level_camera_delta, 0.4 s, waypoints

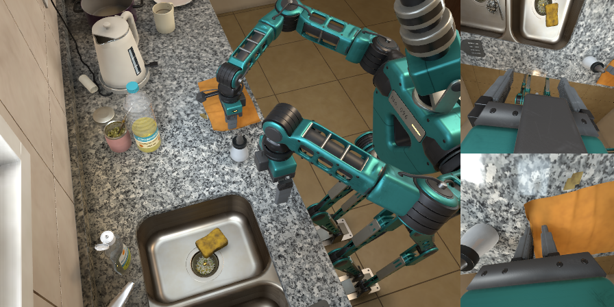R -6 1002 827, 1 100 1, -29 0 96, 20. L 94 793 479, 0 100 0, -29 0 96, 94. Camera 1929, -1 82 57, 100 1 0

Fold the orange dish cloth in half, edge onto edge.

R495447515500500500500 L500500500
